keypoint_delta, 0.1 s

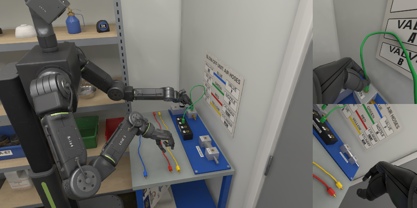R 33 625 693, 29 94 -19, 94 -25 22, 13, tips 12 21 105, 13 57 105, 5 37 62, -8 34 55, -18 33 50. L 203 672 1143, 70 70 -13, -18 0 -98, 0, tips 14 -36 103, 14 -43 104, 5 -37 59, -8 -34 53, -18 -33 48. Base. Camera 767, -1 50 87, 100 3 0

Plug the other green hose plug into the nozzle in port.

R501500500503499501495502499t500500500i500500500m500500500l500500500 L500515500499501500499501500t503474485i506525484m500500498r500500498l501500498 B500500500
